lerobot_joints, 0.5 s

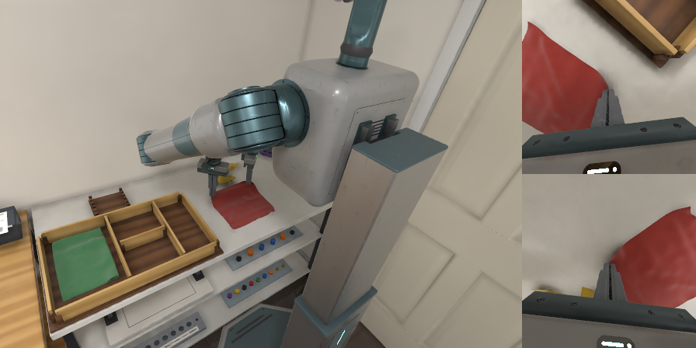R joints 49 30 -80 85 56 -76 11, 575 -181 26, -1 -1 -100, -70 71 0, 2. L joints 58 13 -94 75 62 -72 22, 577 20 25, -1 0 -100, 71 70 0, 2. Torso joints 929. Base. Camera -319 550 855, 62 -56 -56, -60 -79 12
{"right_j1.pos": 49.4, "right_j2.pos": 30.3, "right_j3.pos": -79.9, "right_j4.pos": 84.5, "right_j5.pos": 55.9, "right_j6.pos": -76.3, "right_j7.pos": 10.9, "right_grip.pos": 1, "left_j1.pos": 57.8, "left_j2.pos": 12.7, "left_j3.pos": -94.3, "left_j4.pos": 74.7, "left_j5.pos": 61.6, "left_j6.pos": -71.9, "left_j7.pos": 22.4, "left_grip.pos": 2, "t1.pos": 928.8, "forward.pos": 0.0, "left.pos": 0.0, "turn_left.pos": 0.0}

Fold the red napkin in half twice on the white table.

{"right_j1.pos": 50.1, "right_j2.pos": 32.1, "right_j3.pos": -80.6, "right_j4.pos": 88.0, "right_j5.pos": 56.2, "right_j6.pos": -76.3, "right_j7.pos": 9.5, "right_grip.pos": 0, "left_j1.pos": 58.6, "left_j2.pos": 13.8, "left_j3.pos": -94.8, "left_j4.pos": 78.6, "left_j5.pos": 61.0, "left_j6.pos": -72.9, "left_j7.pos": 22.1, "left_grip.pos": 0, "t1.pos": 929.3, "forward.pos": 0.0, "left.pos": 0.1, "turn_left.pos": 0.0}
